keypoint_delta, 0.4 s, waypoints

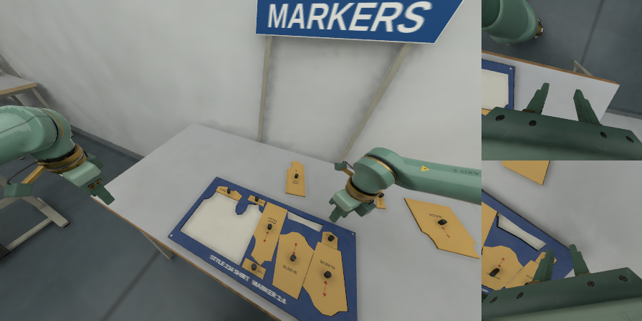R 303 462 246, -1 100 0, 92 1 39, 31. L -379 367 254, 0 100 0, -90 0 44, 49. Base. Camera 524, 0 68 73, 100 0 0

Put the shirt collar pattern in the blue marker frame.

R574500535506500491498500506 L500500500 B500500500
